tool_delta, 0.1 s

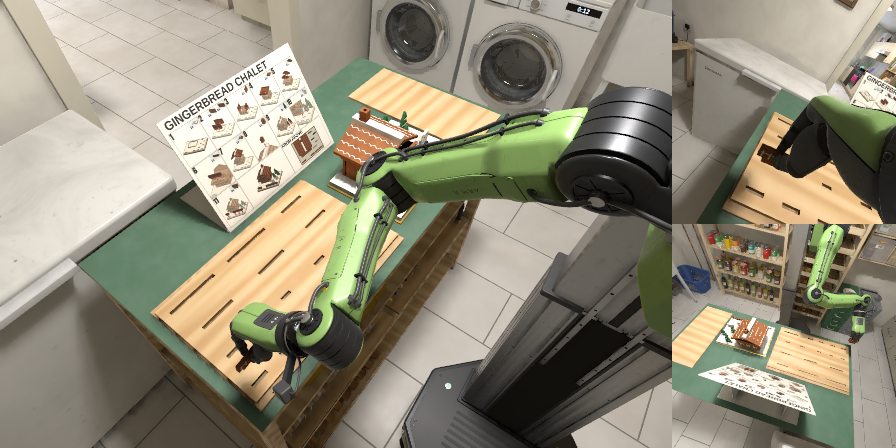R -152 689 274, -25 97 -3, -78 -19 60, 0, tips 15 37 124, 17 55 126, 6 45 62, -10 42 56. Base. Camera 836, -1 78 62, 100 1 0

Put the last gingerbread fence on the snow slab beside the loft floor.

R503505477501500500500t501508498i501491496m500500500r500500500 B500500500
